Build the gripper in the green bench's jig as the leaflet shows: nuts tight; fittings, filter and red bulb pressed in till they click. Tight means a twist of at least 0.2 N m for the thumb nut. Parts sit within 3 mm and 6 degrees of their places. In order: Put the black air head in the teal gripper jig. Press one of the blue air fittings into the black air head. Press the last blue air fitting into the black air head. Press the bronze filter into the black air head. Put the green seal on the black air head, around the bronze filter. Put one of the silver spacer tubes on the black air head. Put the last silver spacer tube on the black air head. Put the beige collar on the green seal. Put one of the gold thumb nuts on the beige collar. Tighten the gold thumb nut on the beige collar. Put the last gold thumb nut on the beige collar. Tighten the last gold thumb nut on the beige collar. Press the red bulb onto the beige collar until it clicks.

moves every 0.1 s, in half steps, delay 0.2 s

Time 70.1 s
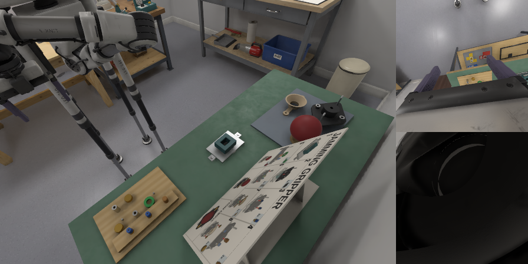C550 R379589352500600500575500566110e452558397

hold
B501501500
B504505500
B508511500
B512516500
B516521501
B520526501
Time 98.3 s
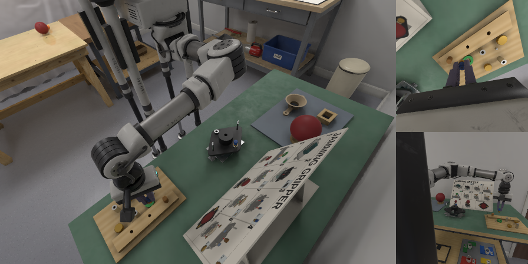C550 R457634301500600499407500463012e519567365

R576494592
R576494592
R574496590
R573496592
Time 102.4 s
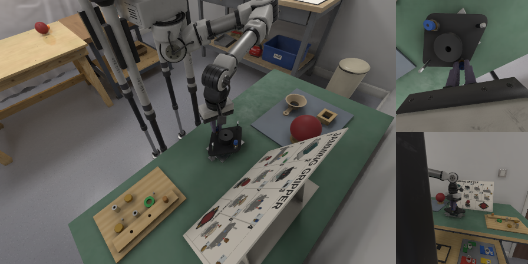C550 R506639363500600500407500463024e555567437

hold
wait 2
R500484500
R499464499
R491442486
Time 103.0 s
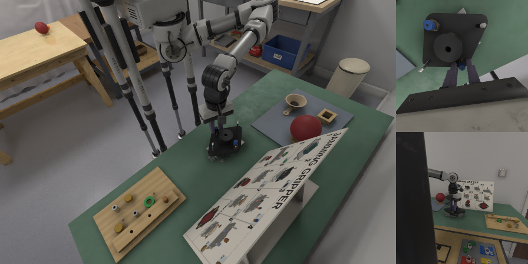C550 R506638363500600500407500463022e555566437

R478432468500500500508
R459448442
R444476419
R436500408
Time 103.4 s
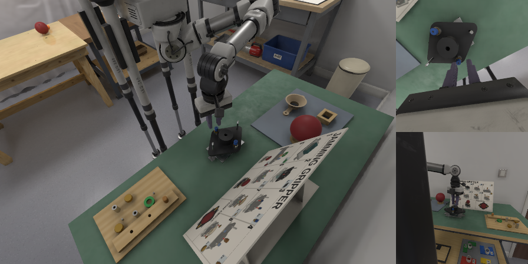C550 R502626357500600500407500463022e553560430

R436514408
R434518410e465510383
R434520410499498499500e459516386
R436520408
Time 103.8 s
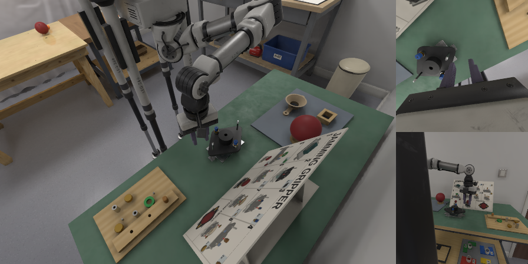C550 R488628337499600501407500463030e546559405

R437520407
R436520408
R436522408
R438526411
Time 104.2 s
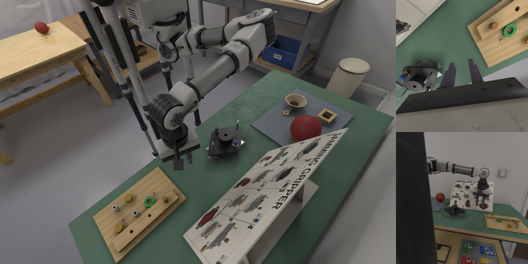C550 R475632318500600501407500462030e535563383

R444528419
R459530442
R478528465
R493518485
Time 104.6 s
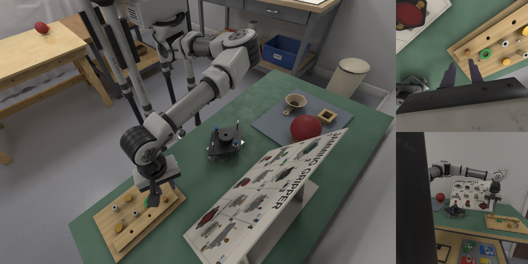C550 R463637302500600501407500462030e522568368

hold
hold
hold
hold
R499520501
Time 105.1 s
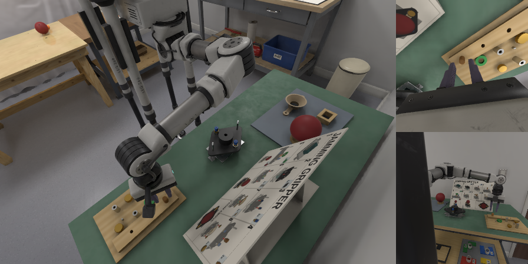C550 R462639300500600500407500462030e521570366

R499540504
R500546503
R501536501
R500520500
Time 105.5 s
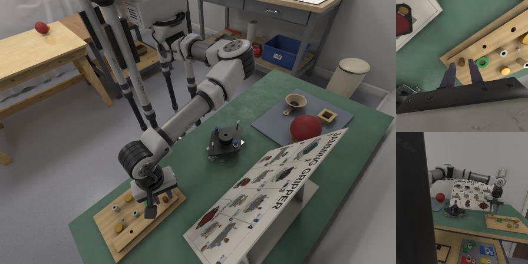C550 R462646300500600500407500462030e521572365

hold
hold
R500500500500502500478
hold
hold
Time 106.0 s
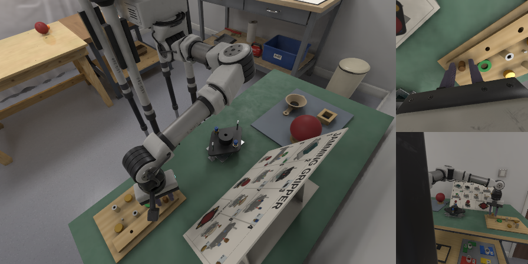C550 R462648300500600500407500462030e521574365

hold
hold
hold
hold
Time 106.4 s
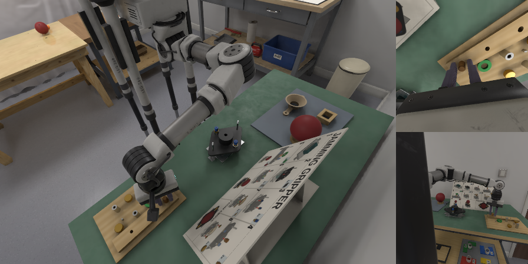C550 R462648300500600500407500463015e521574365

hold
R500482500
R503464503
R519444518500498500500
R535434536
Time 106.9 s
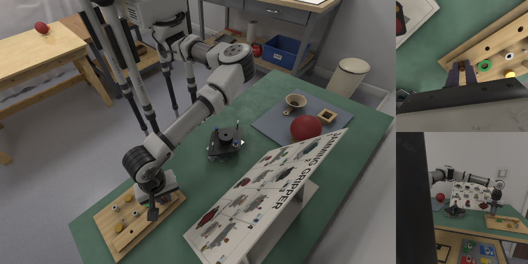C550 R462646300500600500407500463015e521572366

R557440557500496500500
R568456570
R575466577500496500500
R578472580
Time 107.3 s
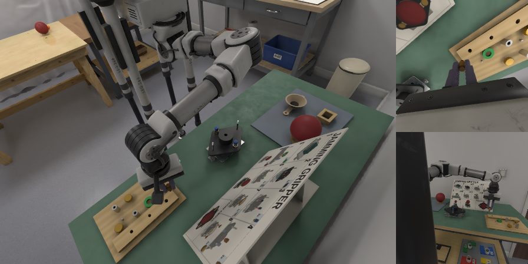C550 R471634309500600499408500461015e532564378

R580474582503496500500
R580474579503496500500e550490598
R578474580e552512602
R578476580501496501500e551530603
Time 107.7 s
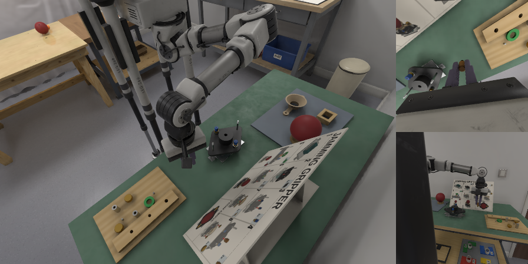C550 R487628326500600499409500459015e544559398

R581478580e541522608
R580484579501496499500e530512608
R573508575501496499500e521514603
R562532565
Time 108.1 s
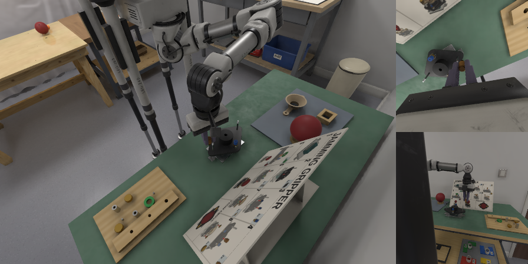C550 R504623343500600499410500457015e553563421

R541544541501498501500
R517540517
R503524503
hold
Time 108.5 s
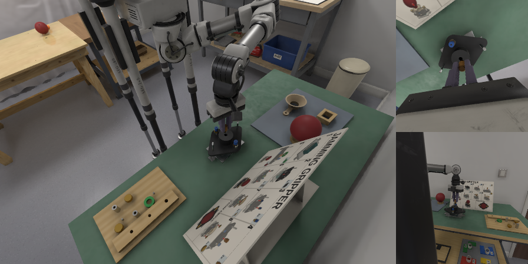C550 R514629354500600500411500455015e555568434

R500500500
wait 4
R500504503
R500508503
R500514503
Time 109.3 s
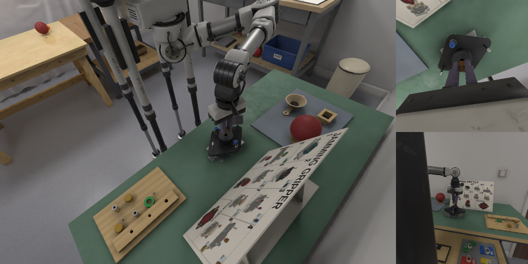C550 R515631354500600500411500455015e555569434

R500518500
R500516500
R500514500
R500514500
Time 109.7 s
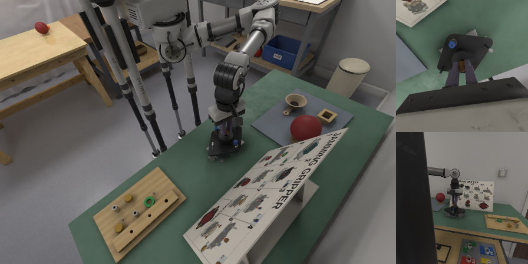C550 R515634355500600500411500455015e555570434

R500514500
R500512500
hold
R501504501
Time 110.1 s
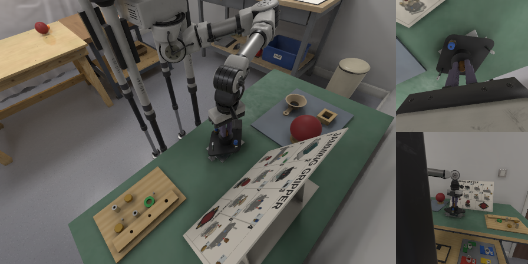C550 R515635355500600500411500455015e556570434

R501496501
R501494501
hold
hold
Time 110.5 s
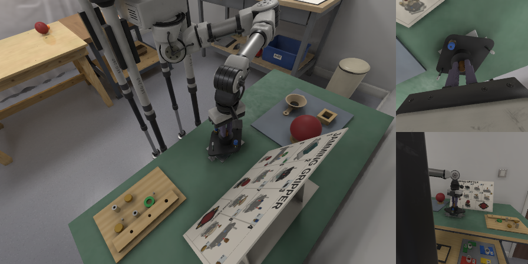C550 R515635355500600500411499455015e556570434

hold
R500496500
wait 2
R500502500500500500515
R500506500500500500509
hold
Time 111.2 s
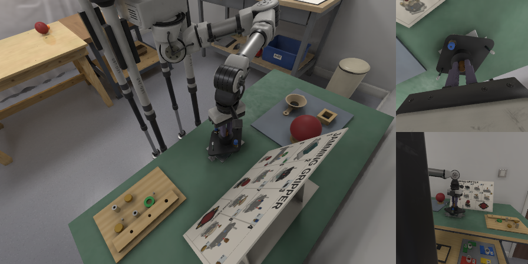C550 R515635354500600500411500455015e556570434

R501504501
hold
hold
hold
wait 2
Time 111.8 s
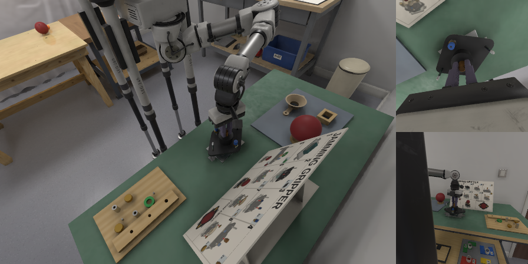C550 R515635354500600500411499455017e556571434

hold
R497484500
R496468499
R484454488
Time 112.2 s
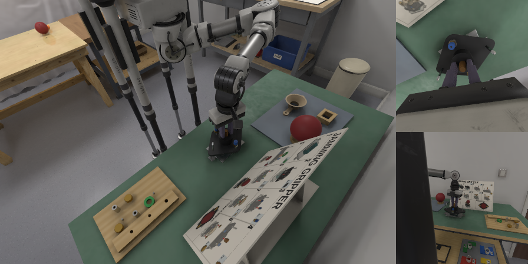C550 R515636355500600500411500455024e556570434

R468452472500498500523
R444470455
R424492441501498499500
R416508434501498499500
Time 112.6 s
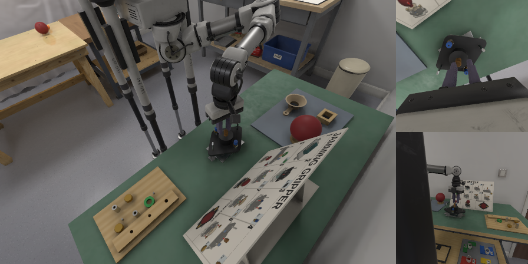C550 R510626351500600500411500454024e554565426

R415516433500496500500
R416518434
R416518434497496500500e461510399
R416520434
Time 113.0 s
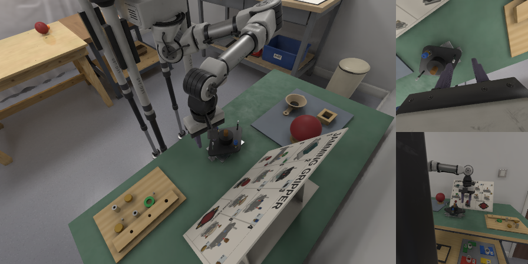C550 R492628337500600501412500452047e547563403

R415520433499498501500
R415520433500496500500
R416520434
R416520434497498500500
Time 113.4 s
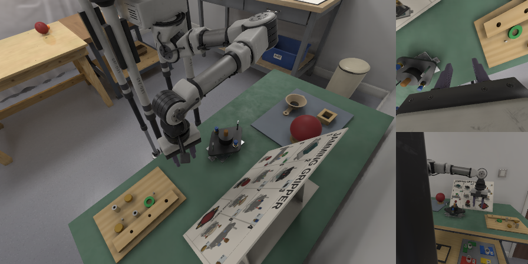C550 R475632323500600500413500451047e536566383

R418520436497498500500
R419524437499496501500
R425528442
R448528459
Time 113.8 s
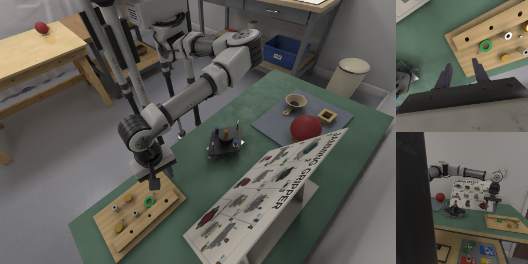C550 R457637309500600500414501449047e521569366

R471524475
R490514490
R497506497
hold
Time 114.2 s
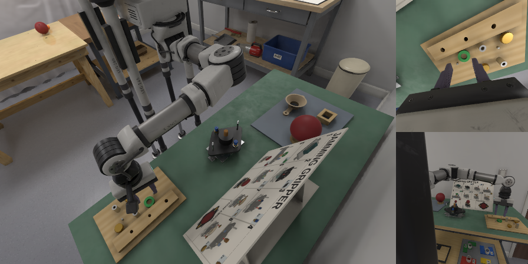C550 R447642301500600500415500448047e513573360

hold
hold
R499524499
R500546497
R500552497
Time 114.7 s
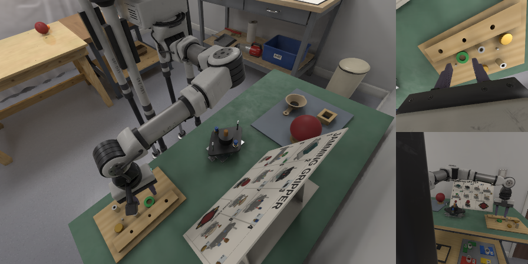C550 R447643301500600500415500448047e513574360

R500542500
R499524501
hold
R500500500
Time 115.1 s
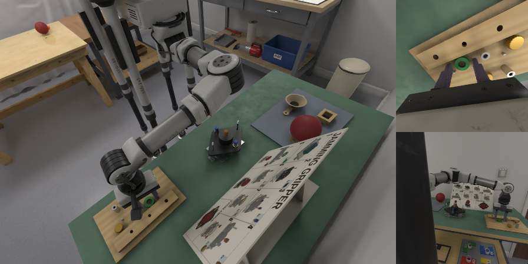C550 R447653301500600500415500448047e513578359

R500500500500500500478
hold
R500500500
hold
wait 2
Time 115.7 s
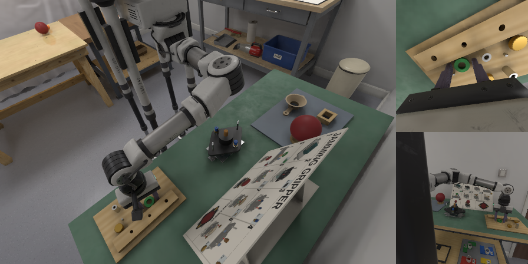C550 R447653301500600500415500448034e513578359

hold
hold
R501482501
R507464504
R527448521
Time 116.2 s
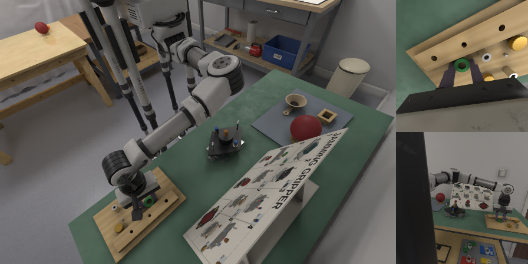C550 R447652301500600500415500448033e513578359

R550442540
R568448554501498499500
R575458560
R579468565e571478573
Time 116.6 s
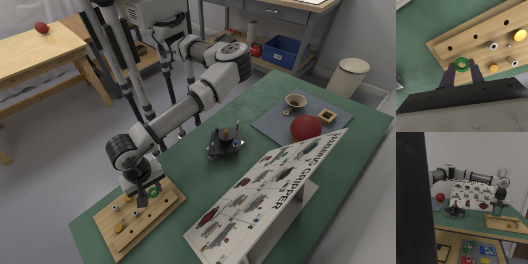C550 R456641308500600499415500447033e522570367

R581472566e571486579
R582474564
R582474564
R581474566
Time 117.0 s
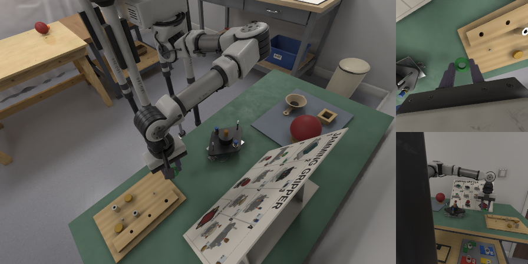C550 R473634322500600500415500447033e537566384

R581474566
R582474564
R581474563
R579476565
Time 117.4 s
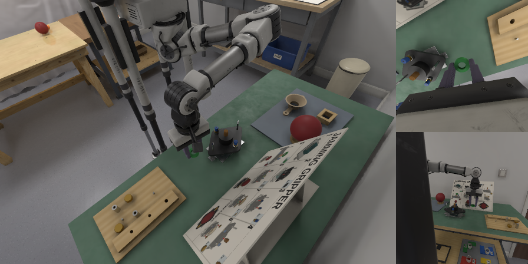C550 R490629336501600500415500447033e547563404

R581480566e527506605
R579490565501500501500
R572502558
R550516540
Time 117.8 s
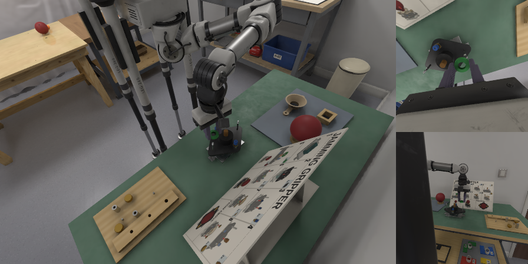C550 R507625350500600500415500447033e553563426

R526524519
R509518505
hold
hold
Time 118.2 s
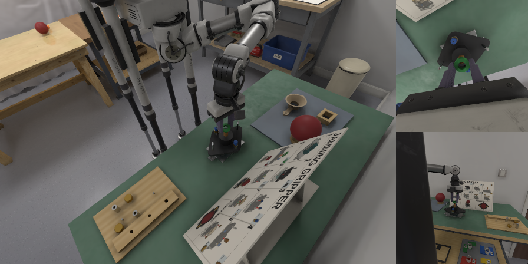C550 R514628355500600500415500447033e554566435

R500500500
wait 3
R501504499
R501508499
R501514499
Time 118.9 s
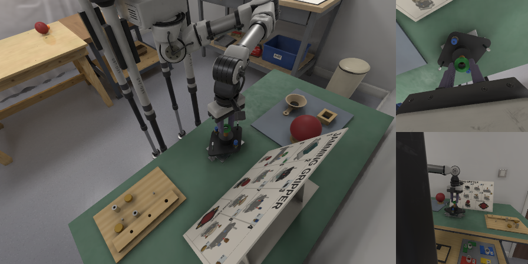C550 R514629355500600500415500447033e555566435

R500520500
R500526500
R499530499
R499526499
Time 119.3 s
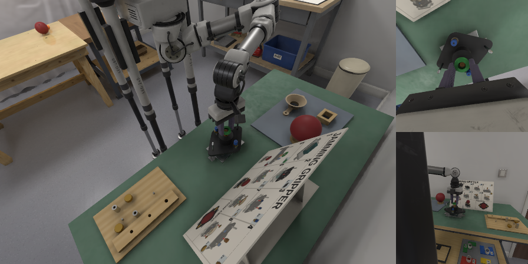C550 R515633355500600500415500447033e555568434

R500520500
hold
hold
R500504500500500500514
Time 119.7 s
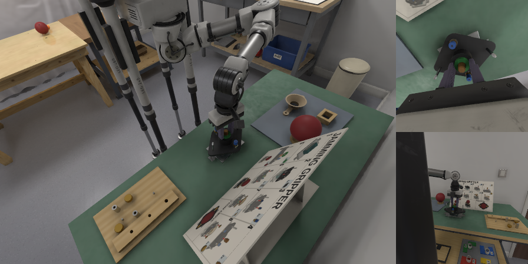C550 R514637355500600500415500447033e555570434

R500504500500500500510
hold
R500502500
hold
hold
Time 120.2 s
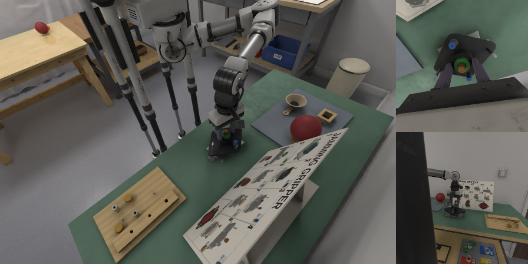C550 R514637355500600500415500447043e555570434

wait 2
R501486501
R499468499
R481454488
R460454476500498500487
R437468459500496500500
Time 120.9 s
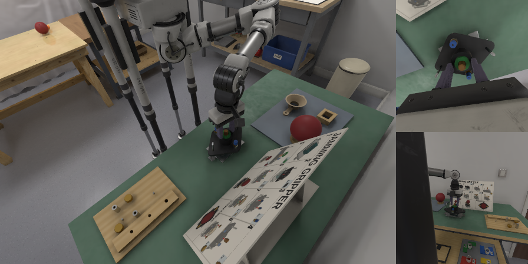C550 R514633354500600500415500447043e555567433

R418486447500496500500
R409500441500496500500
R407508441500494500500
R408512443
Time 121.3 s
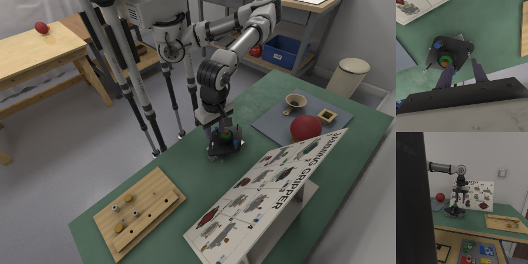C550 R500627345500600500416500445041e551562415

R408512443497496500500e459506398
R409514441497494500500
R408514443
R408514443500496500500
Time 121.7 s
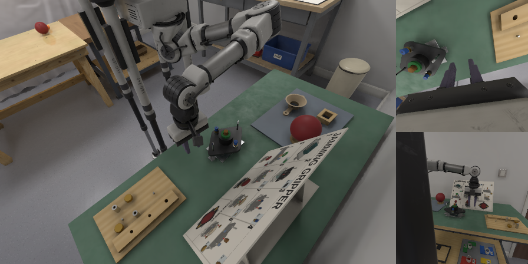C550 R480629333501600500419500442030e542562393

R408512443500494500500
R411512443
R411512443499496501500
R408514443499494501500
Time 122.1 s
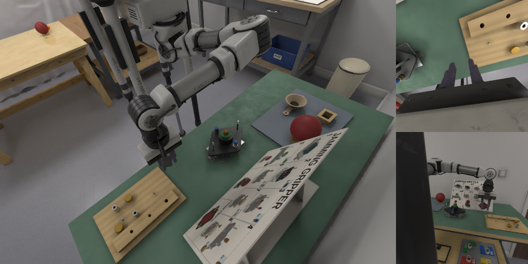C550 R461632321501600501421501439030e528564374

R408514443497494500500
R409514441497496500500
R411516443499496499500
R414520446500496500500
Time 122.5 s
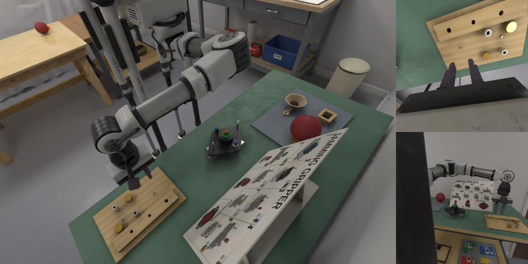C550 R442635308500600500423500436030e510567360

R421522450499496501500
R442524462
R467522477497498500500
R487514490
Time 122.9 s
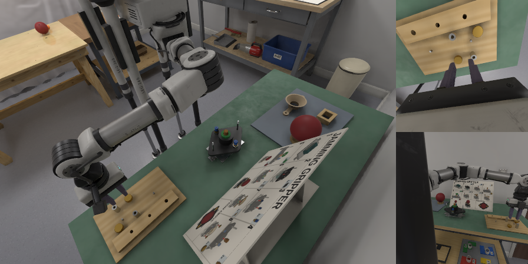C550 R424639297500600501425500434030e493572351

hold
hold
hold
hold
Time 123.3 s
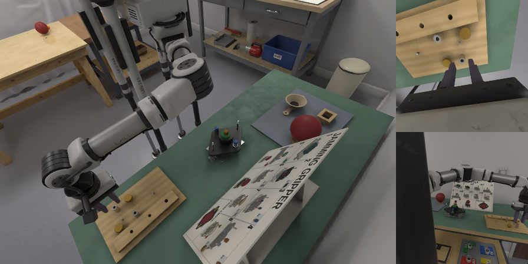C550 R422642295500600500426500433030e491573351

R501520499
R500540497
R499544499
R500534500
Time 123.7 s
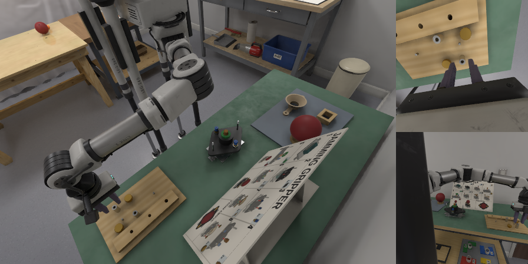C550 R422646295500600500426500433030e491575350

R501520501
hold
hold
R500500500500500500478
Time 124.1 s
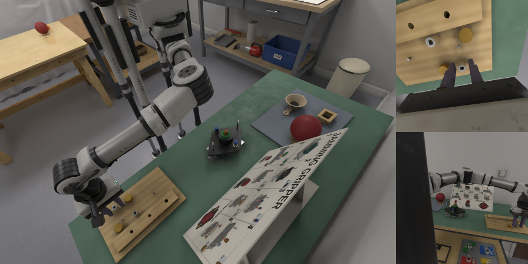C550 R422650295500600500426500433030e491577350

hold
hold
hold
hold
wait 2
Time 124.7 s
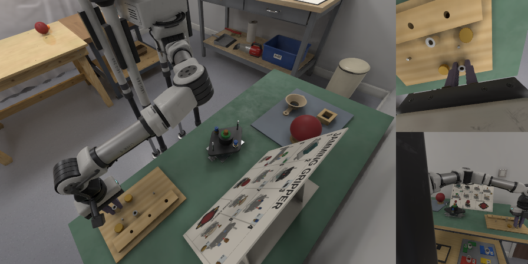C550 R422650295500600500426500433015e491577350

hold
R503480500
R509460505
R533446520
R562446537
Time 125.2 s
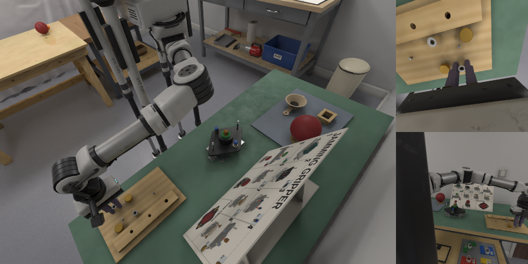C550 R422646296500600500426500433015e492575350

R585454547
R590466553
R593476556503500500500
R596478556e588484562
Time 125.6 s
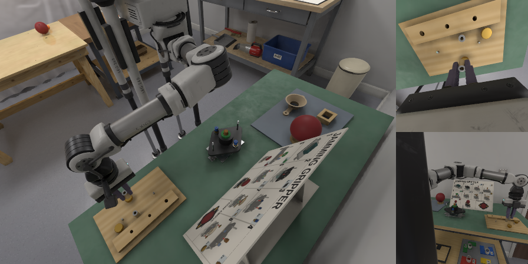C550 R438637305500600499426499433015e508567359

R596480556
R596480556
R596480556
R595480557
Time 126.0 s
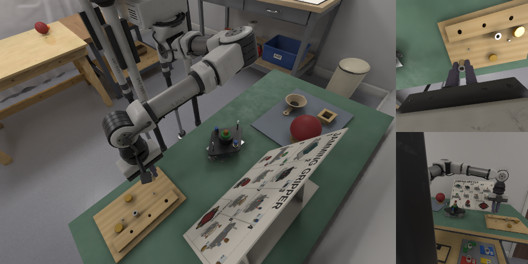C550 R458632316500600499425500433015e526563373

R595480557
R596480556
R595480554
R593482556e549502596
